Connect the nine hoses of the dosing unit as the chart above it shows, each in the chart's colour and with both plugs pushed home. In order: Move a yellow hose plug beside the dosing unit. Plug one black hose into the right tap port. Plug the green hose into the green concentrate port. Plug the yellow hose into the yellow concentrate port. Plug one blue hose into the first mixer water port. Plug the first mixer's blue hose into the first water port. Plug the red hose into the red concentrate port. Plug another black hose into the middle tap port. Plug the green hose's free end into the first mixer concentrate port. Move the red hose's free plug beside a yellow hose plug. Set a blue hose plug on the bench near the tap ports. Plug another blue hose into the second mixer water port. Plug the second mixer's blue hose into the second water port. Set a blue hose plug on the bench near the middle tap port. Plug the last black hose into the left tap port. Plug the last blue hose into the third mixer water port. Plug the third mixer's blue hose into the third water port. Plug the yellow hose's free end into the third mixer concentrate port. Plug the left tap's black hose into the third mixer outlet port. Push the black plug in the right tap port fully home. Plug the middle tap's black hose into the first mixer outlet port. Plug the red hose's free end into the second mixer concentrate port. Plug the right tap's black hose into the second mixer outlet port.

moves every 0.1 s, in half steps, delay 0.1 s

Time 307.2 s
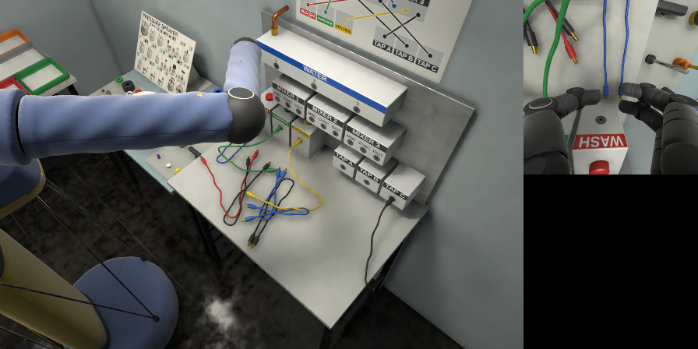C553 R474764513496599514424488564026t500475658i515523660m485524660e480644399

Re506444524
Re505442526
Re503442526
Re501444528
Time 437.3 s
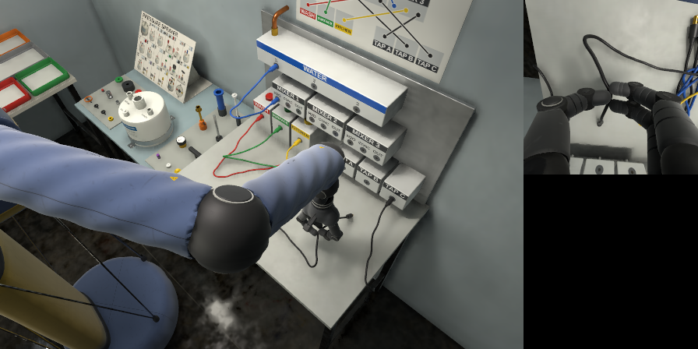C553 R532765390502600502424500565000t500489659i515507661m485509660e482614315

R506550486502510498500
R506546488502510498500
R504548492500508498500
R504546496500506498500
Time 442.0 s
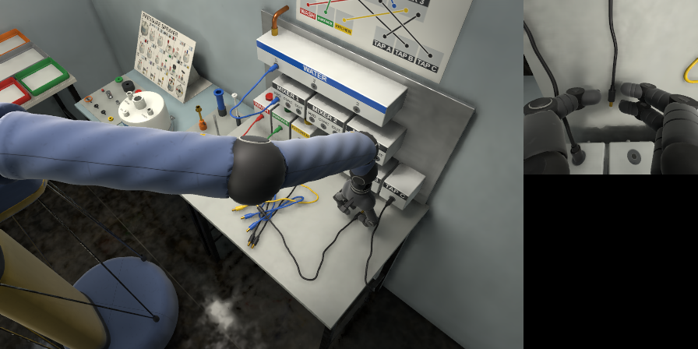C553 R566777412506600506436500577027t500475659i515524660m485524660e488628350

hold
hold
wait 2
R500502504500502500500
R506510510500506500500
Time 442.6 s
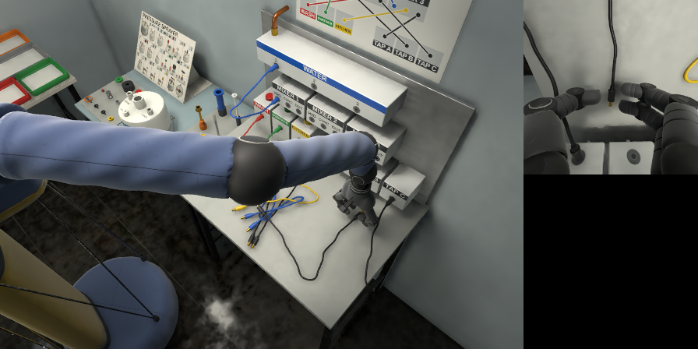C553 R565777412507600506436500577027t500475659i515524660m485524660e488628350

R510522516500508500500
R512530518500510498500
R508528514
R500522506
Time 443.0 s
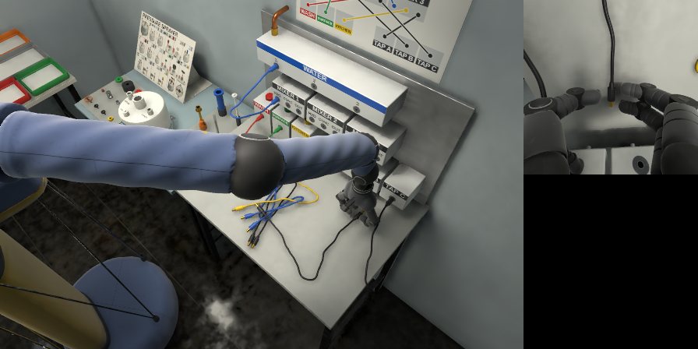C553 R568783415507600505441500581027t500475659i515524660m485524660e488633356

R498508500
hold
hold
hold
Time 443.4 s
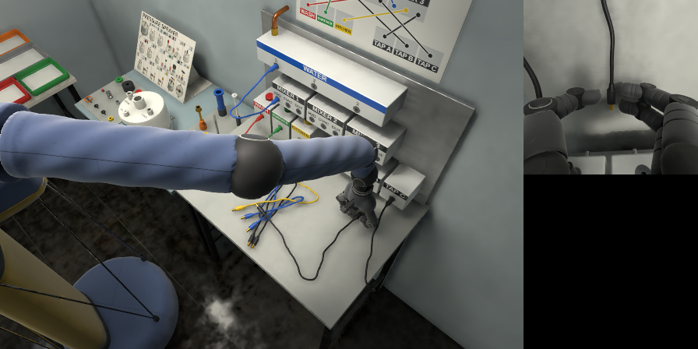C553 R569786415507600505441500581027t500475659i515524660m485524660e488636358

R496498500
R496502500
R494506500500502500500
R494506500
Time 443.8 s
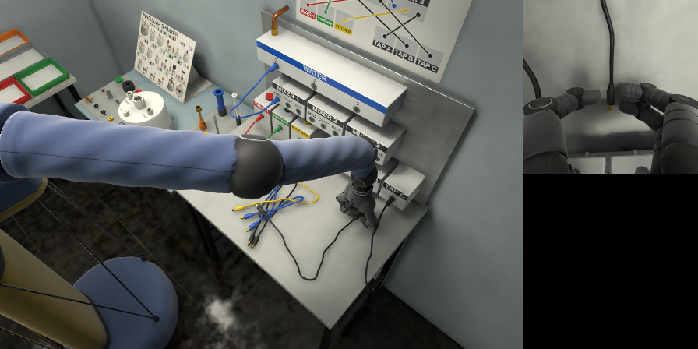C553 R569786415507600505441500581027t500475659i515524660m485524660e487636358

R494506500
R494504502
R494506502
R496506500
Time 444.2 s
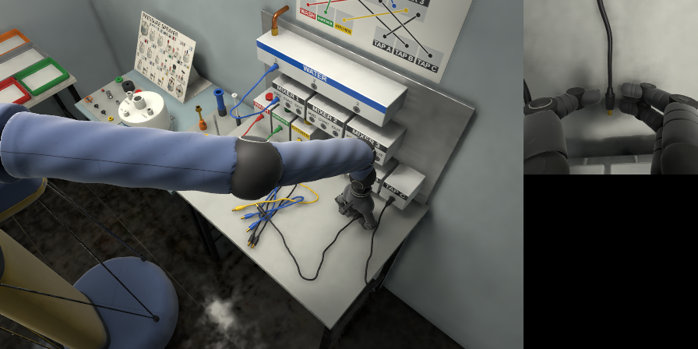C553 R568789416507600505442500581027t500475659i515524660m485524660e487638359

R498506498
R498504500i500500501
R496496500
R496494500
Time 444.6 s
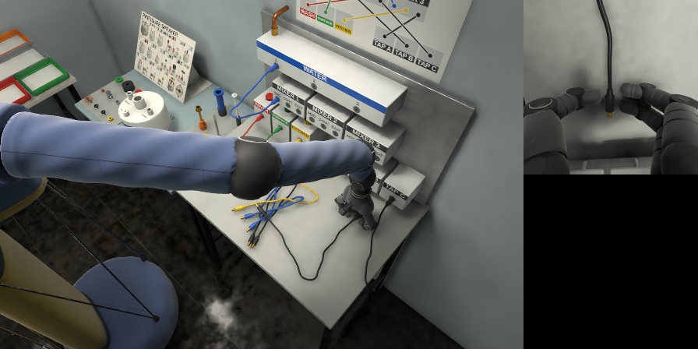C553 R568790416507600505442500581026t500475658i515523659m485524660e487639360

Ri500501502
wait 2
Ri500502501
Rt500504500i500497501m500497500
Rt500505500i500495500m500495500
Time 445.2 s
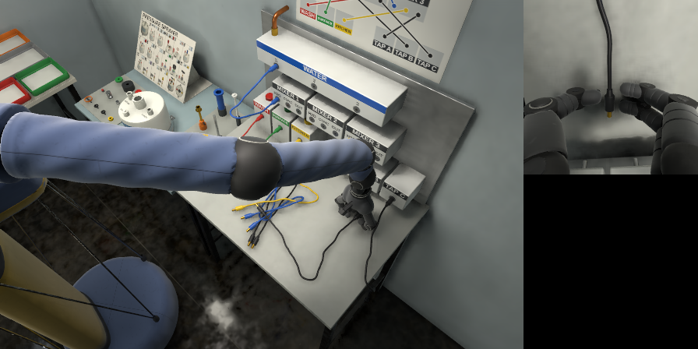C553 R568789416507600505442500581026t500475659i515523660m485524660e487639359

Rt500505500
R498498498t500504500i500495500m500495500
Rt500503500i500495500m500495500
Rt500503500
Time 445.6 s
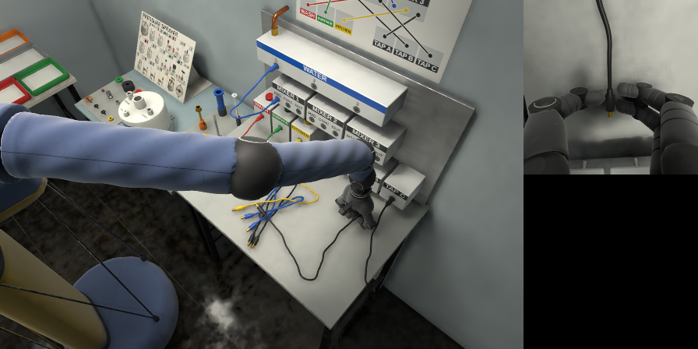C553 R568790416507600505442500581016t500480659i515518659m485519660e487639360

Rt500498500i500496501m500499500
Rt500498500i500496501m500501500
Ri500496501
Ri500495500
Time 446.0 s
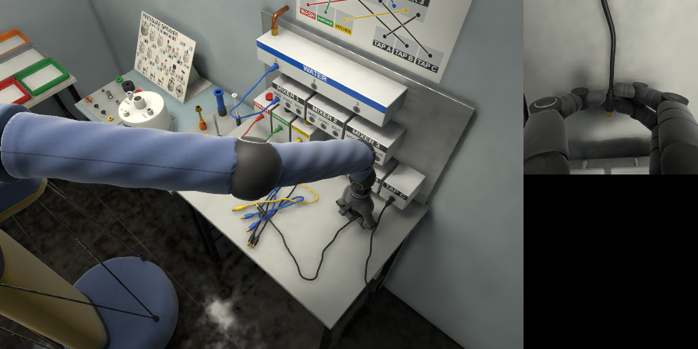C553 R568790415507600505442500581012t500480659i515513660m485516660e487639359

R498498500i500495500
Rt500503499i500500499m500498500
R496498500t500505498i500500499m500497499
hold
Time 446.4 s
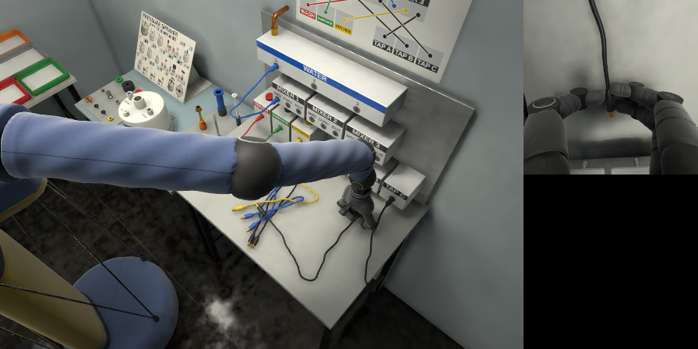C553 R568790415507600505442500581011t500479659i515508660m485517660e487639360

Rm500497499
hold
hold
R496498500i500499500
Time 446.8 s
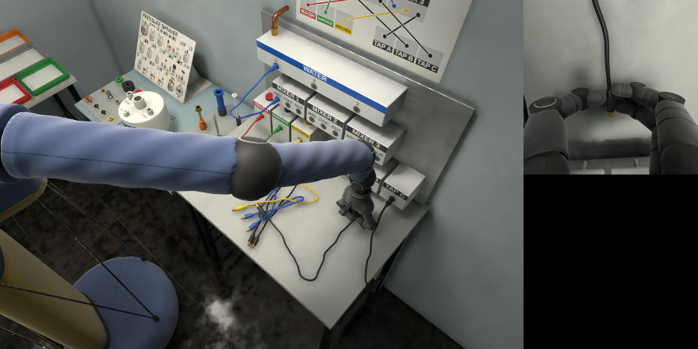C553 R568790415507600505442500581009t500481658i515509659m485516660e487639359

hold
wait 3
R496494500t500504499i500498500m500497499
Rt500507498i500496499m500495498
R498492500t500508496i500495498m500493497
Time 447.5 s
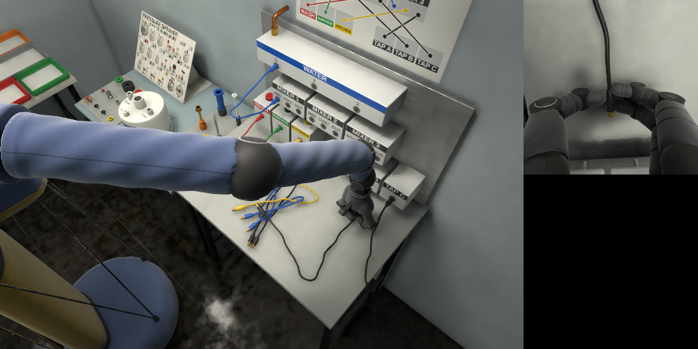C553 R568790415507600505442500581009t500482658i515510659m485516660e487639359

R498488500t500508496i500494497
R498486500t500508496
R498486500m500493497
R496488500
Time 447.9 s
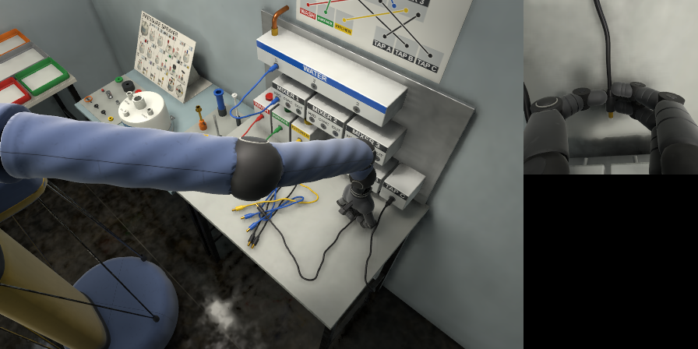C553 R568788415507600505442500581007t500483658i515510660m485516660e487638359

R496490500
hold
hold
hold
R494488502
